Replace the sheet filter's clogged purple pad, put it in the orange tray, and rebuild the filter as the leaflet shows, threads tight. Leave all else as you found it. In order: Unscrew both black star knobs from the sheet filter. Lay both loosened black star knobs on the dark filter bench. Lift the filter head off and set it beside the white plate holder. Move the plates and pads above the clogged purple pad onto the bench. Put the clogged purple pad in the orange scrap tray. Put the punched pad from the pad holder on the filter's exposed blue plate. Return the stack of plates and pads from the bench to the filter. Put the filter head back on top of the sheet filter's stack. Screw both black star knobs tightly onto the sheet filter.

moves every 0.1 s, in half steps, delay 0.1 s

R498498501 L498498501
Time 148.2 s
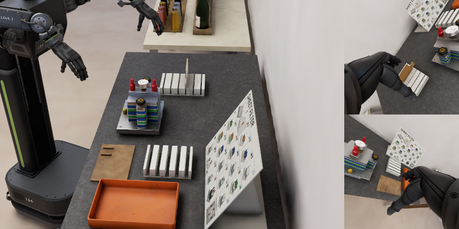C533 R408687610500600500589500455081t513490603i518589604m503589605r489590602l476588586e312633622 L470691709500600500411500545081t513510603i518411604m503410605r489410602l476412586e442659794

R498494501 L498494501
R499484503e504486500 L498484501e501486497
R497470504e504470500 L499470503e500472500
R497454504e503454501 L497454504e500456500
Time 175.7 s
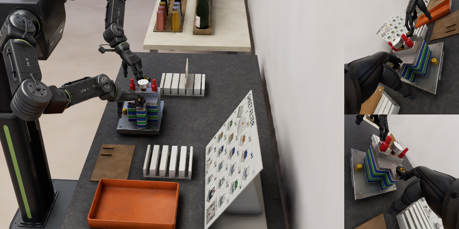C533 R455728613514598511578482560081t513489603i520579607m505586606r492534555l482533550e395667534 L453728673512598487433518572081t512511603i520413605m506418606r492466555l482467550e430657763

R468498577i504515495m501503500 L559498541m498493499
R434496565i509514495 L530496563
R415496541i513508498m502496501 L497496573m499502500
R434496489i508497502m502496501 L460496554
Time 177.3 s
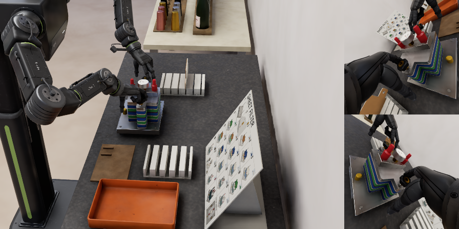C533 R455728623514598511579482558081t513489603i518594602m505595604r492534555l482533550e400673538 L465727675512598487433517572081t513511603i522406602m506406604r492466555l482467550e429654764

R485498436i500497501m500496501 L434500507i500508503e477508516
R523500427i498497501m500498500 L437500469i501508503e506516490
R553500437 L453500443
R567502473m497503499 L488502437i502500500m501500500
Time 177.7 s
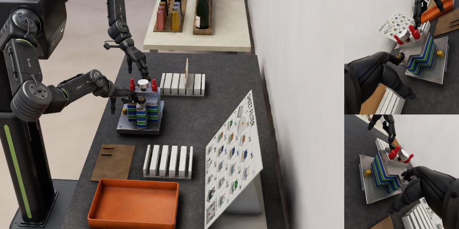C533 R449727617515598511578482560081t513489603i521590604m508586606r492534555l482533550e392668533 L456727680512598487433518572081t512511603i518412604m505411605r492466555l482467550e424654769

R564500510m498502500 L518502443i502498499m502495499
R540500547i500507498m499502500 L550504470m500493499
R516498566i502507498m500501500 L563500495m498494499
R502496562497500504500i503505498 L555496506504500503500i500499500
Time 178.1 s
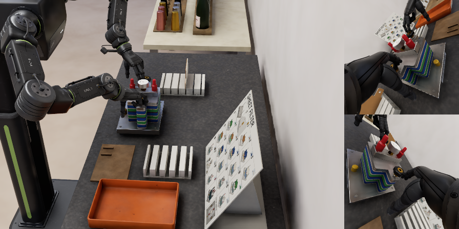C533 R459728614514598511579482559081t513489603i518587605m505589605r492534555l482533550e397668535 L457728670512599487433517572081t513511603i520412604m508410605r492466555l482467550e431657762

R502490548491498509500i503501500 L535490498508500507500m499501500
R518486536484498517500i503498501 L526486480517500516500m500502500
R531482529481498523500i501498501e583478543 L528482468522498520500e566430423
R529486521486500521500i500497501 L525486469518500518500e555442436
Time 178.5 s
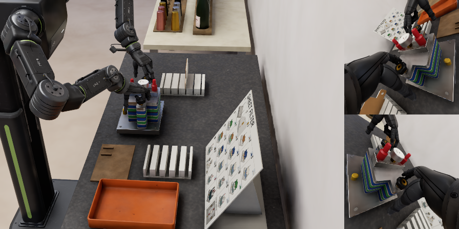C533 R461727623509599507579488560081t513489603i520592603m505590605r492534555l482533550e405671540 L464727670508599492432511573081t512511603i520411604m505409605r492466555l482467550e436652758

L514490484512500510500e527464461
Le510488484
hold
hold
